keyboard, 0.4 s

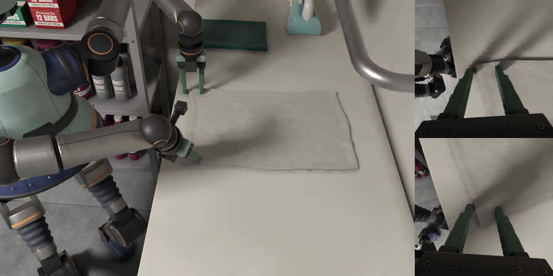R -47 775 642, 26 86 43, 87 -1 -49, 40. L -43 777 903, 1 100 0, 100 -1 -3, 41. Camera 1692, 0 74 67, 100 0 0

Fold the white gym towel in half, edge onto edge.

R> r1 x24 L> d1 r3 w1 x25
